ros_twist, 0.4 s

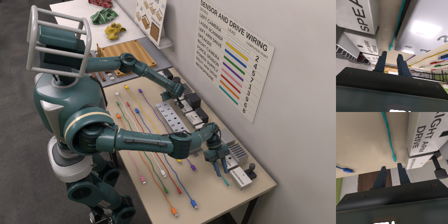R 549 -386 54, -2 -66 -75, 100 -1 -2, 29. L 559 202 54, 1 66 -75, -100 1 0, 29. Base. Camera -12 -936 1167, 33 64 -70, 89 -46 0

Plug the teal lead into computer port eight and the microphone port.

right_twist: {linear: {x: 0.007, y: -0.015, z: -0.010}, angular: {x: 0.02, y: -0.01, z: -0.02}}
right_gripper: {position: 0.019}
left_twist: {linear: {x: 0.006, y: 0.017, z: -0.009}, angular: {x: 0.00, y: 0.00, z: 0.01}}
left_gripper: {position: 0.020}
cmd_vel: {linear: {x: 0.000, y: 0.000}, angular: {z: 0.000}}
